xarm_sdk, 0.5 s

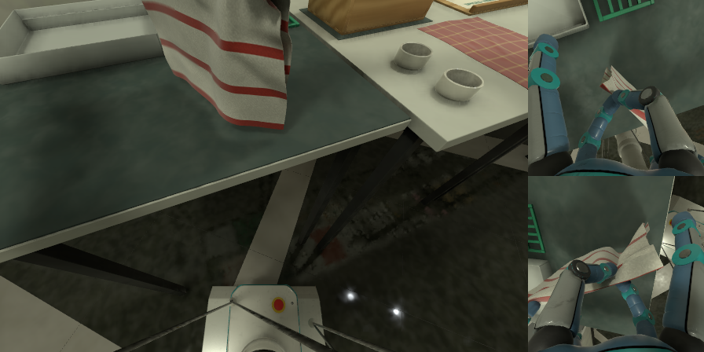R 396 18 207, 24 -3 -97, -89 39 -23, 0, tips 0 -8 121, 76 0 122, 0 5 118, -75 0 121. L 526 170 228, 23 -10 -97, 74 -63 24, 0, tips 0 3 119, 77 0 121, 0 -2 118, -76 0 122. Base. Head 0 56. Camera 147 0 231, 56 0 -83, 0 -100 0
right.set_servo_cartesian([396.0, 18.1, 206.7, -166.4, 4.0, -113.0])
right.set_gripper_position(0)
right.move_thumb(0.0, -7.7, 120.5)
right.move_index(75.6, 0.0, 122.1)
right.move_middle(0.0, 4.7, 118.3)
right.move_ring(-75.4, 0.0, 121.5)
left.set_servo_cartesian([526.4, 170.0, 228.3, 166.2, -4.0, 50.3])
left.set_gripper_position(0)
left.move_thumb(0.0, 3.2, 118.9)
left.move_index(77.4, 0.0, 121.4)
left.move_middle(0.0, -1.7, 117.9)
left.move_ring(-76.0, 0.0, 121.6)
base.move(0.0, 0.0, 0.0)
head.move(0.1, 56.0)

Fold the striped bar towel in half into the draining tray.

right.set_servo_cartesian([408.8, -11.0, 210.0, -161.5, 3.2, -102.2])
right.move_thumb(0.0, 12.7, 104.9)
right.move_index(75.5, 0.0, 122.2)
right.move_middle(0.0, -21.9, 95.1)
right.move_ring(-75.0, 0.0, 121.6)
left.set_servo_cartesian([507.1, 163.1, 230.5, 161.2, -2.8, 61.5])
left.set_gripper_position(2)
left.move_thumb(0.0, -14.5, 104.2)
left.move_index(77.0, 0.0, 121.6)
left.move_middle(0.0, 23.3, 94.2)
left.move_ring(-76.5, 0.0, 121.4)
